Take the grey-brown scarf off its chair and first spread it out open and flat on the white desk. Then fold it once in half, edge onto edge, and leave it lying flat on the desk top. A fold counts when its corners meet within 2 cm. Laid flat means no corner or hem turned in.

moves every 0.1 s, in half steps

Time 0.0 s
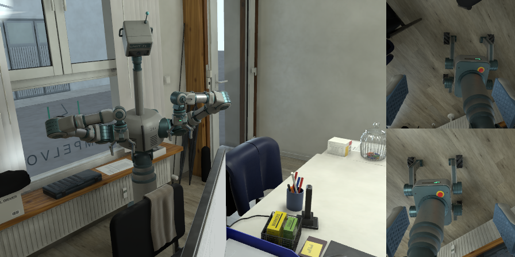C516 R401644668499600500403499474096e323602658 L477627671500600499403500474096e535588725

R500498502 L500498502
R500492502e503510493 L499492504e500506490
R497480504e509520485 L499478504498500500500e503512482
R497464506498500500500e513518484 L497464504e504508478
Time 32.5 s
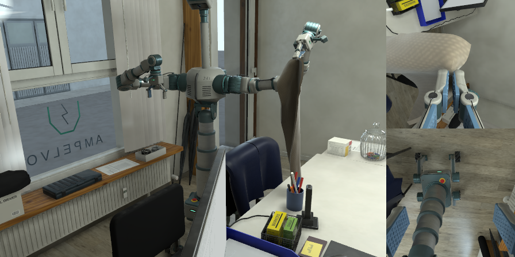C516 R443586742500600500413500549096e386566786 L616525645449556434452418468004e632564719

L531508477
L530508479
L530508479
L532508480
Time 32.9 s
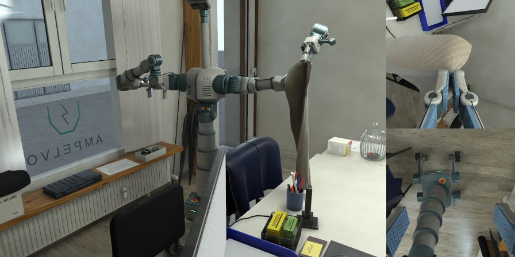C516 R443586742500600500413500549096e386566786 L623528639449556435452418468004e630563716

L528508483
L516504491
hold
hold
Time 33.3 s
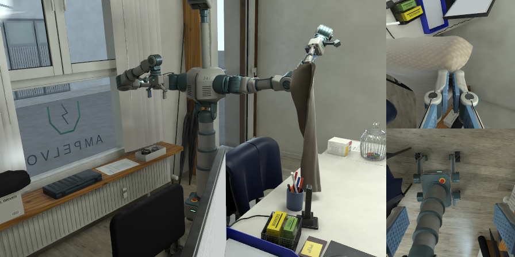C516 R443586742500600500413500549096e386566786 L627530637449556434452418468004e629562715

hold
hold
hold
hold
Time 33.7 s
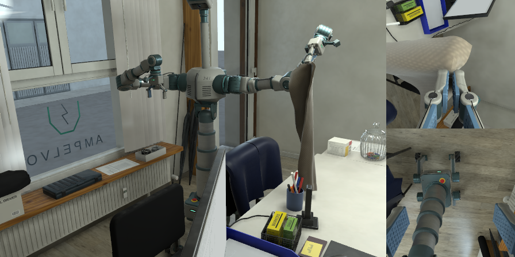C516 R443586742500600500413500549096e386566786 L627530637449556434452418468004e629562715

hold
hold
hold
hold
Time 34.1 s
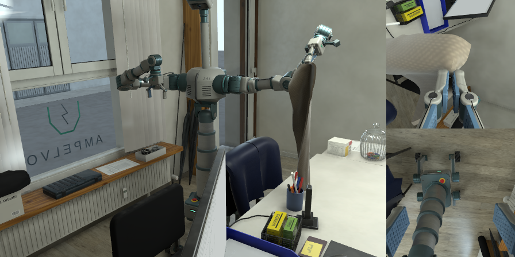C516 R443586742500600500413500549096e386566786 L627530637449556434452418468004e629562715

hold
hold
hold
hold
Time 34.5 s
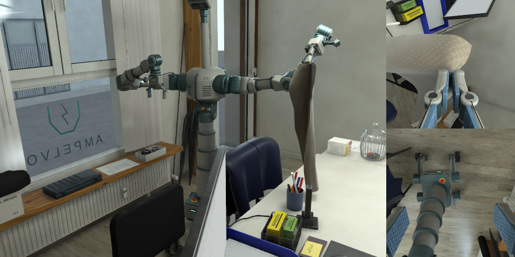C516 R443586742500600500413500549096e386566786 L627530637449556434452418468004e629562715

hold
hold
hold
hold
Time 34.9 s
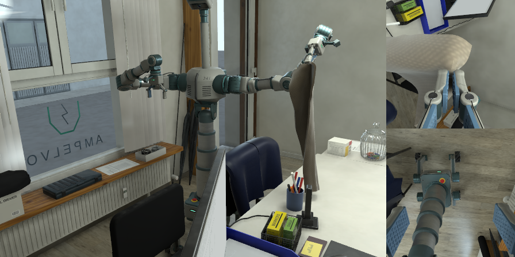C516 R443586742500600500413500549096e386566786 L627530637449556434452418468004e629562715

hold
hold
hold
hold
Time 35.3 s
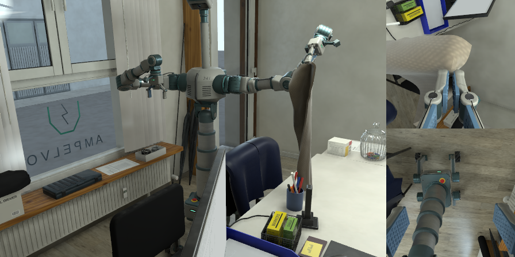C516 R443586742500600500413500549096e386566786 L627530637449556434452418468004e629562715

hold
hold
hold
hold
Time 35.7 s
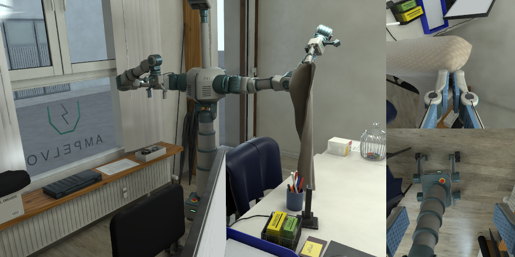C516 R443586742500600500413500549096e386566786 L627530637449556434452418468004e629562715

hold
hold
hold
hold
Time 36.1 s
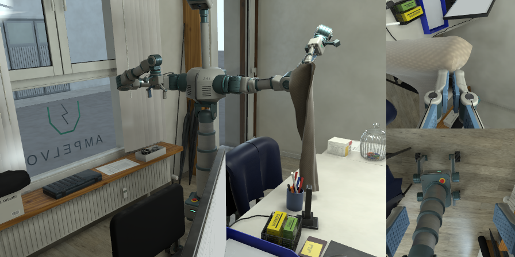C516 R443586742500600500413500549096e386566786 L627530637449556434452418468004e629562715

hold
hold
hold
hold
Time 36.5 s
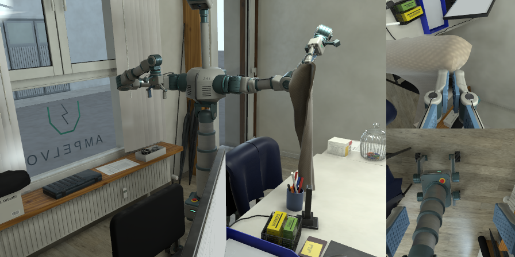C516 R443586742500600500413500549096e386566786 L627530637449556434452418468004e629562715

hold
hold
hold
hold
